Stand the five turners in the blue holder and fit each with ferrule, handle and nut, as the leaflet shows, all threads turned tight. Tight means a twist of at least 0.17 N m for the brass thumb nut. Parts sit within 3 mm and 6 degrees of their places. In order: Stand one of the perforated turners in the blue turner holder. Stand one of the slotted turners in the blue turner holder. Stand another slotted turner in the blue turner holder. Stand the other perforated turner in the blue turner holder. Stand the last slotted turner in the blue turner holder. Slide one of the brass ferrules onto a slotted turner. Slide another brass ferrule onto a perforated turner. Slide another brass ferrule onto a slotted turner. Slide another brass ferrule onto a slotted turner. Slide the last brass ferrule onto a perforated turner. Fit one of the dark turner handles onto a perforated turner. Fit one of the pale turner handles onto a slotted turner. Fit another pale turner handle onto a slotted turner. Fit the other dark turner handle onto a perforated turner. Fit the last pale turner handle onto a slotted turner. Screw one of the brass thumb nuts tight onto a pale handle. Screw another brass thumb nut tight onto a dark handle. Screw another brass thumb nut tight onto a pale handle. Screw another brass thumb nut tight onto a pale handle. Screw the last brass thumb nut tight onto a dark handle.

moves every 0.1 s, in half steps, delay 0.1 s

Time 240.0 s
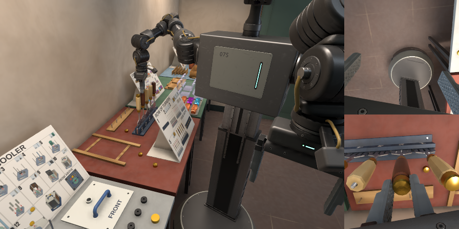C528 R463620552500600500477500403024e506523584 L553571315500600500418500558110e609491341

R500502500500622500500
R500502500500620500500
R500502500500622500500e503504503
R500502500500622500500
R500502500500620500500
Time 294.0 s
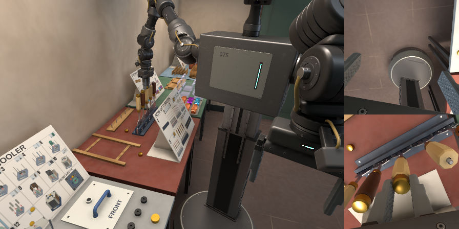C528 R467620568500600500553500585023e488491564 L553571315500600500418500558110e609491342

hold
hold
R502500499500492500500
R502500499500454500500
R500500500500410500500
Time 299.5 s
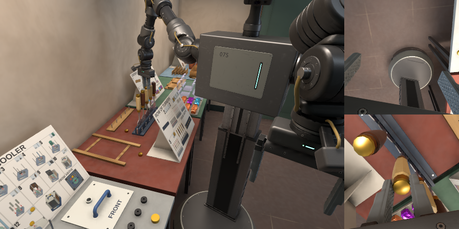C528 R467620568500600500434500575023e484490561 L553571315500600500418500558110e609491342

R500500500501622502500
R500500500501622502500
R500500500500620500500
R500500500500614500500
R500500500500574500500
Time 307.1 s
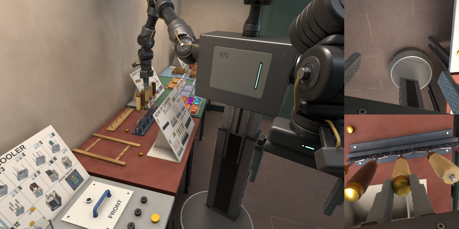C528 R467621568500600500528500596024e487491564 L553571315500600500418500558110e609491342

hold
hold
R500500500500502500515
hold
hold
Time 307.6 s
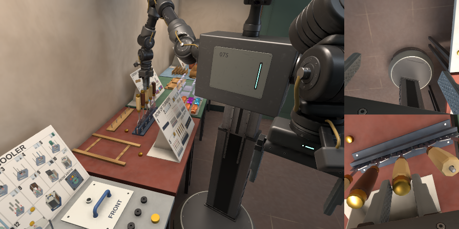C528 R467621568500600500539500592036e488491564 L553571315500600500418500558110e609491342

hold
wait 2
R499476498
R493456494500496500500
R465454470498482505500
R434472439496466508500
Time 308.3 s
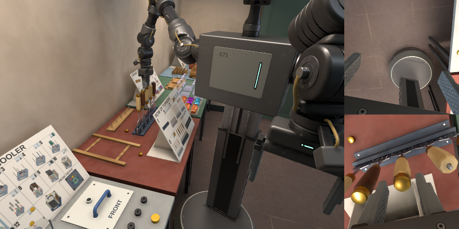C528 R467617568500600500538500592039e489487562 L553571315500600500418500558110e609491342

R413498417495454510500
R409522406498446511500
R422544399500442511500
R442560398504442509500
R467572395505440507500
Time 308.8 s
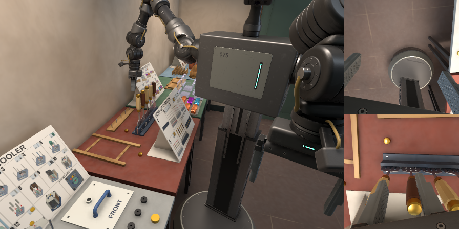C528 R448617548492600497499503600039e478490557 L553571315500600500418500558110e609491342

R487580396507440506500
R503584401508442504500
R514588401509442501500
R524586404508444499500
R532586403507444497500
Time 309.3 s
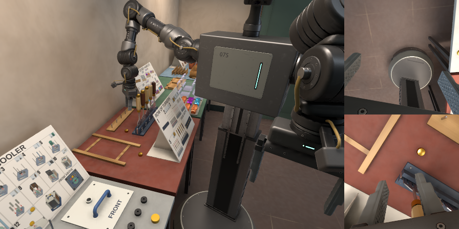C528 R445638522490600498449497586039e456512552 L553571315500600500418500558110e609491342

R539586404507442495500
R540584408507442495500
R545582408505442496500
R546584408504442494500
R547582410502444495500
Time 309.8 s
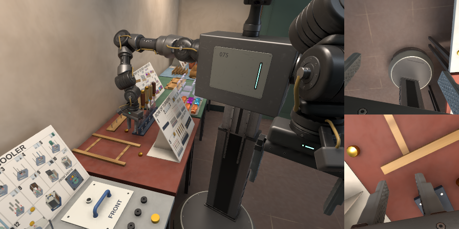C528 R454659498495600499414496550039e443549544 L553571315500600500418500558110e609491342

R545576415502448495500
R539560432502456495500e500596438
R530544450501468497500e499562453
R516522475499482498500
R508508493
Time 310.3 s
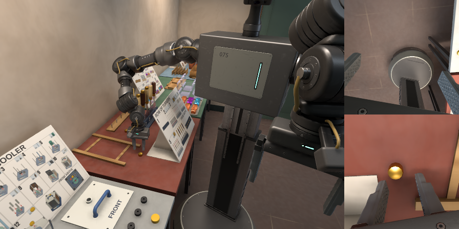C528 R464677479500600500401500511039e442578529 L553571315500600500418500558110e609491342

R500500500
hold
hold
R499512498
R500524500
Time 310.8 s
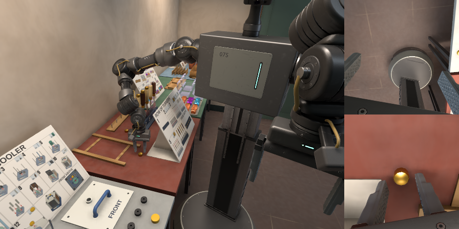C528 R465678478500600499400500508039e442579528 L553571315500600500418500558110e609491342

R500530500
R498528501
R500518500
hold
R502500499
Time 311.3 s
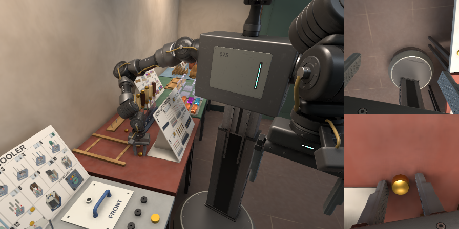C528 R465684478500600500400500508039e443583528 L553571315500600500418500558110e609491342

R500500500500500500461
hold
hold
hold
hold
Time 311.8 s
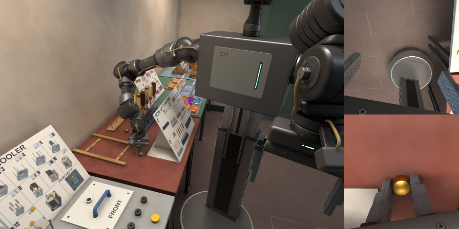C528 R465684478500600500400500508024e443583528 L553571315500600500418500558110e609491342

hold
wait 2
R498474505500496500500
R492448514500488500500
R473424536501464497500
R457418563504438494500
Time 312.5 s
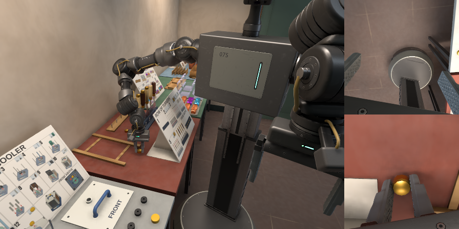C528 R464677479500600499400500502024e442579529 L553571315500600500418500558110e609491342

R444412583504420494500
R443414592504414492500
R445416598501410491500
R448418601501410491500
R454418605499410492500
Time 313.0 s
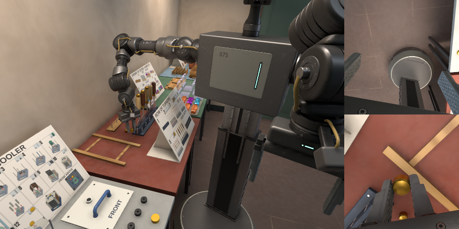C528 R450656501505600504424506436024e442550543 L553571315500600500418500558110e609491342

R463420606499410492500
R473422611497410493500e551378532
R481426614496412495500e557386528
R491428619496412495500e562392522
R503430621496414495500e566400518
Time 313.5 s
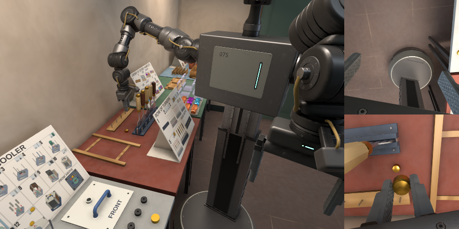C528 R442636529506600507491507401024e453517552 L553571315500600500418500558110e609491341

R512432622494414496500
R520436623495416498500
R531442623495416498500
R543448621495414498500
R557458617493408498500
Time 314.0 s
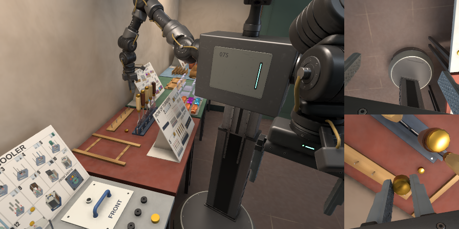C528 R447621559504600506560502420024e471496556 L553571315500600500418500558110e609491342

R570470613494404500500
R583484601492402501500
R588494587494406500500e556496528
R580502566496420500500
R561508543496442500500e521506516
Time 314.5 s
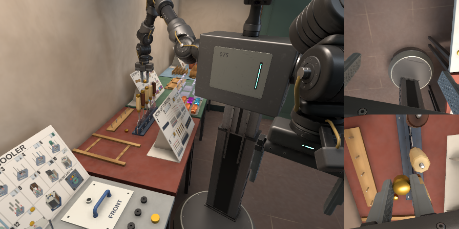C528 R466615585500600502599500489024e486489561 L553571315500600500418500558110e609491342

R534506521497468499500e500504504
hold
hold
R499500498
hold
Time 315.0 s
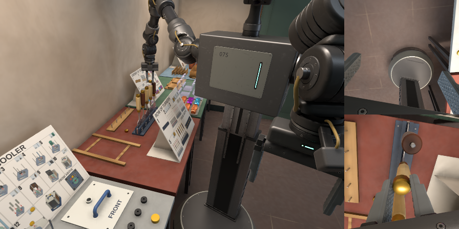C528 R472616589501600500600499509024e488490563 L553571315500600500418500558110e609491341

R502500493
R501500480
R501502474
R502504476
R501504487
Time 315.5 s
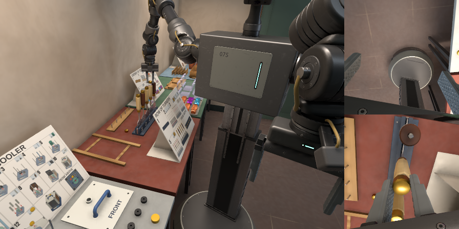C528 R472617585500600500600499509024e488489563 L553571315500600500418500558110e609491341

R500506496500498500500
R500510500
R500514500
R500512500500526500500
R500508500500570500500
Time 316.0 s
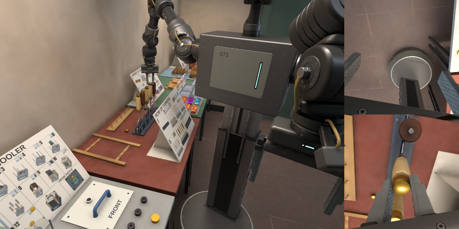C528 R472619584500600500600500508024e487490563 L553571315500600500418500558110e609491341

R502502499500606500500
R502502499500620500500
R502502499500622500500
R499502498500622500500
R499502498500622500500e530508517
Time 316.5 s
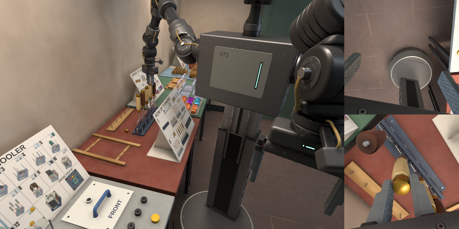C528 R473620584500600500567500426024e491492566 L553571315500600500418500558110e609491341

R499502498500622500500
R502502499500622500500
R502502499500620500500
R500502500498622501500e516506509
R499502498498622501500e506504504
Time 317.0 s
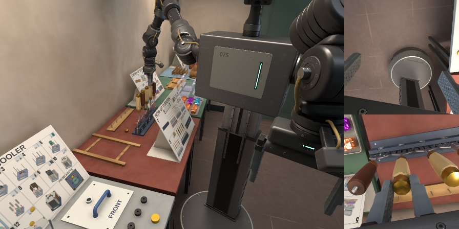C528 R473620584501600500467500405024e498493570 L553571315500600500418500558110e609491342

R499502498498620501500
R499502498500620500500e496500500
R499502498498620501500
R499502498498620501500e495498498
R499502498498622501500e497500499
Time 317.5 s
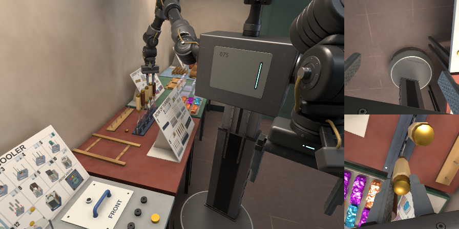C528 R473620584500600499402500482024e499494570 L553571315500600500418500558110e609491341

R500502500500620500500e497500499
R500500500500622500500e497500499
R500500500500622500500
R500500500500622500500e497500499
R500500500498622501500e497500499
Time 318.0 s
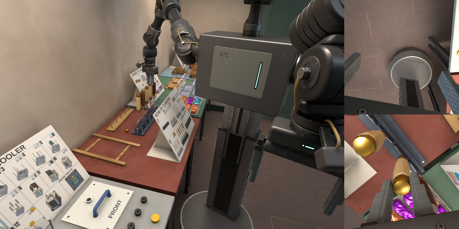C528 R472620584499600500436499577024e499493570 L553571315500600500418500558110e609491341

R500500500498620501500
R500500500500620500500e497500499
R500500500500620500500e497500499
R502500499500622500500
R500500500498598501500
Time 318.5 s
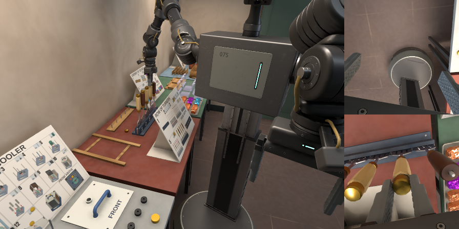C528 R472620584499600501535499594024e498493570 L553571315500600500418500558110e609491342

R500500500498552501500
hold
hold
hold
hold
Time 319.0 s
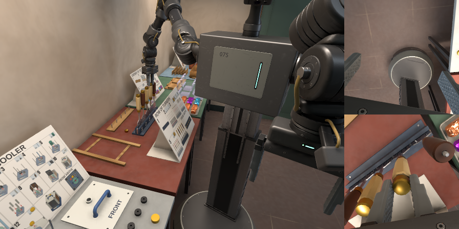C528 R472620584499600501564500577024e501494571 L553571315500600500418500558110e609491341

hold
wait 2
R499500498500500500510
R499500498500500500507
hold
hold
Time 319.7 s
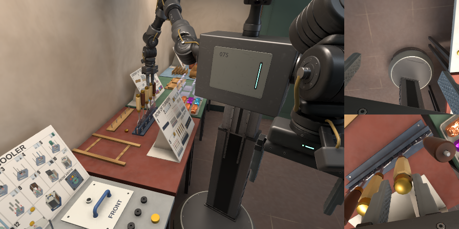C528 R472620584500600501564500577031e500494571 L553571315500600500418500558110e609491341

R501500502500476500500
R500500500500430500500
R500500500500394500500
R502500499500380500500
R500500500502380499500
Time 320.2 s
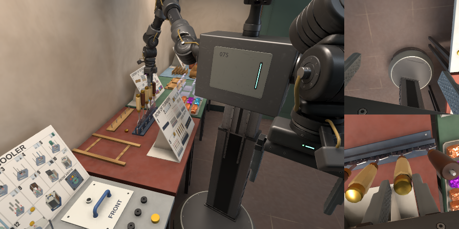C528 R472620584499600500518500598031e498493570 L553571315500600500418500558110e609491341

R500500500502378499500
R500500500500378500500
R500500500500378500500e470494483
R502500499502380499500
R501500497502380499500
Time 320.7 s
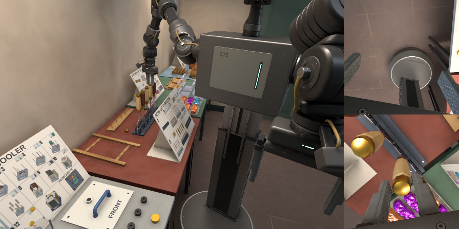C528 R472620584499600500422499563031e492492566 L553571315500600500418500558110e609491341

R500498500500382500500
R500498500499380498500
R500500500500378500500
R500500500500380500500
R501500502500380500500
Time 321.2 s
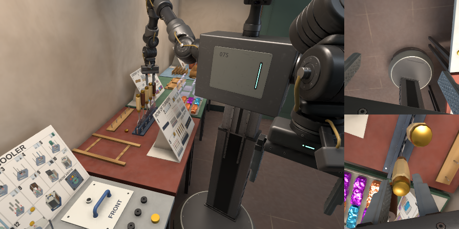C528 R472620584500600500407499464031e485491562 L553571315500600500418500558110e609491342

R500500500502380499500
R500500500500378500500
R502500499500380500500
R502500499500380500500
R500500500500380500500
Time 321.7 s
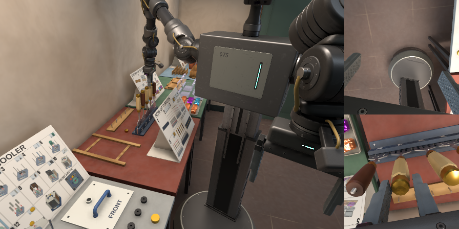C528 R472620584500600500485500401031e478492559 L553571315500600500418500558110e609491342

R500500500500378500500
R500500500500378500500
R500500500500380500500
R500500500500380500500
R500500500500380500500
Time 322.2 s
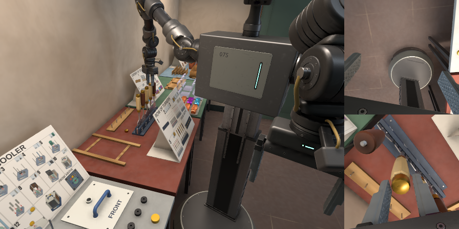C528 R472620584500600500579500439031e472493555 L553571315500600500418500558110e609491342

R502500499500380500500
R502500499500404500469
R501498502500448500500
hold
R500500500
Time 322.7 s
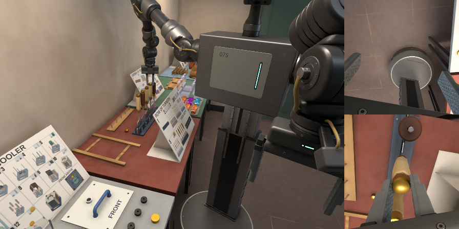C528 R472620584500600500600500510024e467495552 L553571315500600500418500558110e609491342

hold
hold
R500500500500526500500
R500500500500570500500
R500500500500606500500
R502500499500620500500
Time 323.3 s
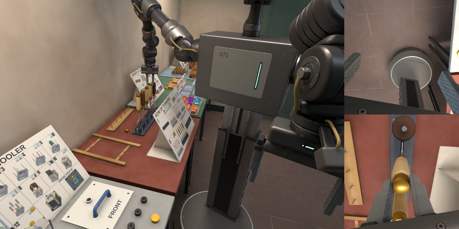C528 R472620584500600500599500489024e468495553 L553571315500600500418500558110e609491342

R502500499500620500500
R502500499500620500500
R500500500498622501500
R500500500498620501500e530494518
R500500500498620501500
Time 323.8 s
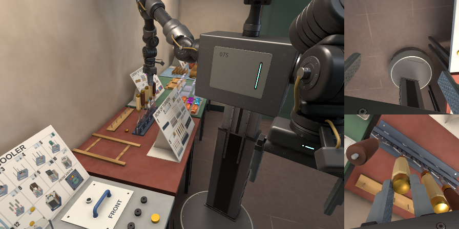C528 R472620584500600500540500408024e474493556 L553571315500600500418500558110e609491342

R499500498500622500500
R499500498499622498500
R499500498498622501500
R500500500498620501500
R500500500500620500500
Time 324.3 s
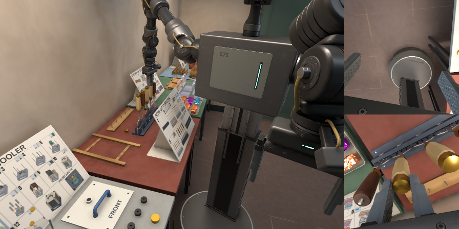C528 R472620584500600500439500421024e480491560 L553571315500600500418500558110e609491341

R500500500500622500500
R500502500500622500500
R500502500500622500500
R500502500500620500500
R500502500500620500500
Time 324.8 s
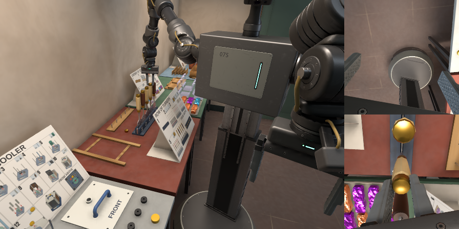C528 R472620584500600500401500514024e487491564 L553571315500600500418500558110e609491341

R500502500500620500500
R500502500500620500500
R500502500500620500500
R500502500500622500500
R500502500500622500500
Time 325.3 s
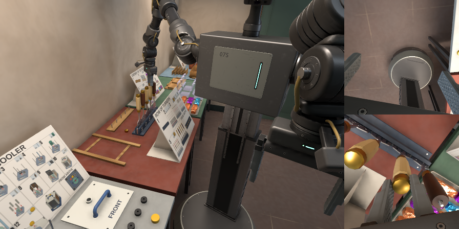C528 R473620584500600500463500593024e494492567 L553571315500600500418500558110e609491341

R500502500500622500500
R500502500500620500500
R500502500500594500500
R498502501500550500500
hold
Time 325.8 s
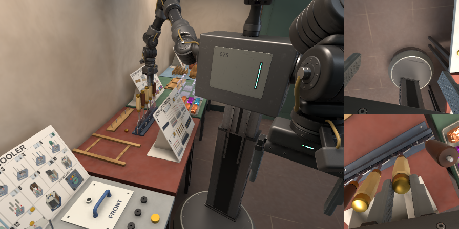C528 R473620584500600500559500581024e500494571 L553571315500600500418500558110e609491341

hold
hold
R500502500501500502510
R500502500501500502507
hold
hold
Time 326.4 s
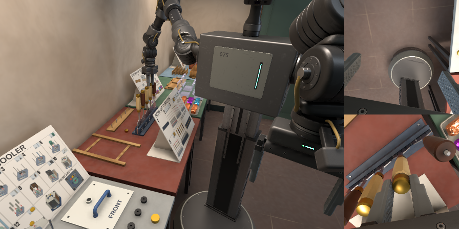C528 R472620584500600500564500577024e500495571 L553571315500600500418500558110e609491341

hold
hold
hold
hold
R500498500500474500500
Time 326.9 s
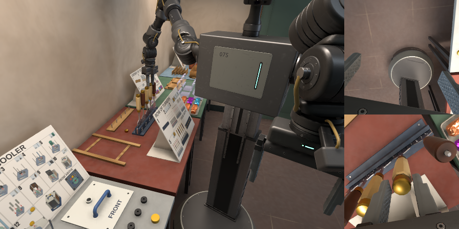C528 R472620584500600500564500577031e500495571 L553571315500600500418500558110e609491341

R500498500500430500500
R500500500500394500500
R500500500500382500500
R500500500500380500500
R503500501502380499500
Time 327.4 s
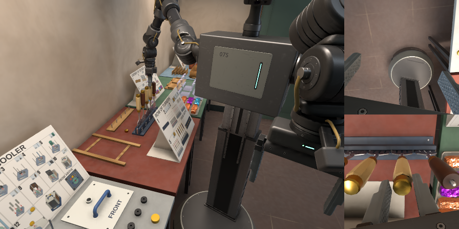C528 R472620584499600500497500600031e497493569 L553571315500600500418500558110e609491342

R502500499500378500500
R500498500500378500500
R500498500500378500500
R500500500500380500500
R500500500500380500500
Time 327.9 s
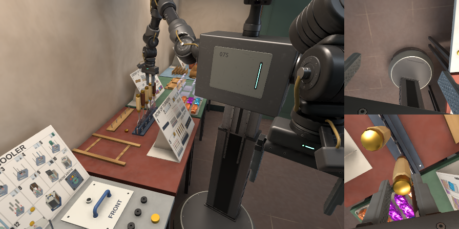C528 R472620584500600500411500546031e491492566 L553571315500600500418500558110e609491342

R500500500500380500500
R502500499500380500500
R500500500500378500500
R500500500501378502500
R500500500500380500500
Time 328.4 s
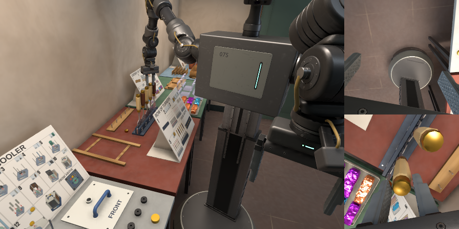C528 R472620584500600499416500445031e484491562 L553571315500600500418500558110e609491341

R500500500500380500500
R500500500500380500500
R501500502500378500500
R500500500500380500500
R502500499500380500500
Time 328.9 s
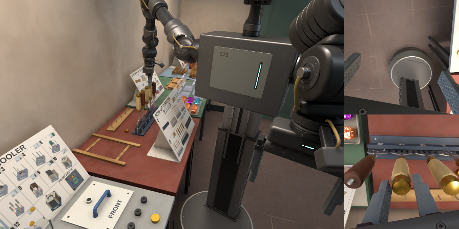C528 R472620584501600500507500400031e477492558 L553571315500600500418500558110e609491341

R502500499500380500500
R500498500500378500500
R500500500500380500500
R500500500500378500500
R500500500500378500500
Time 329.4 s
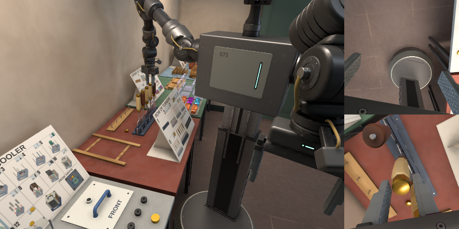C528 R472620584500600501590500456031e471493555 L553571315500600500418500558110e609491342

R500500500500404500469
R500500500500450500500
hold
hold
R502500499500526500500
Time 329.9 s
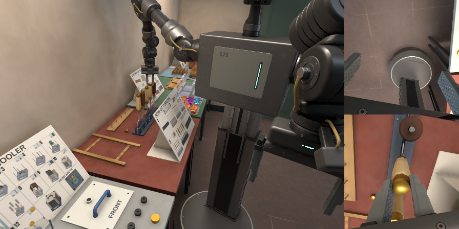C528 R472620584500600501600500509024e467495553 L553571315500600500418500558110e609491341

R502500499500570500500
R500500500500606500500
R500500500498618501500
R501500502498622501500
R500500500498622501500
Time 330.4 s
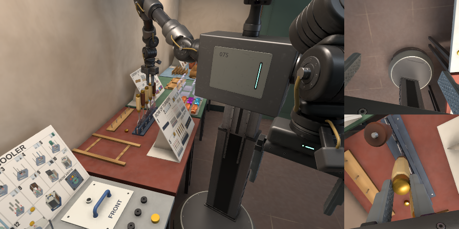C528 R472620584500600500581500441024e470494555 L553571315500600500418500558110e609491341

R500500500500622500500
R502500499500620500500
R502500499500620500500
R500500500500622500500
R500500500498622501500
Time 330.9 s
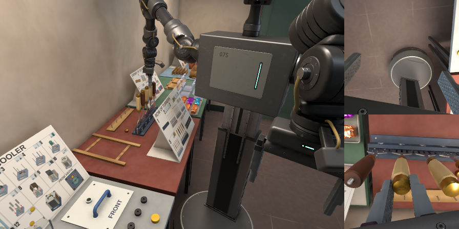C528 R472620584500600500488500401024e476492558 L553571315500600500418500558110e609491341

R500500500498620501500
R499500498500620500500
R499500498500620500500
R500500500500620500500
R500500500501620502500
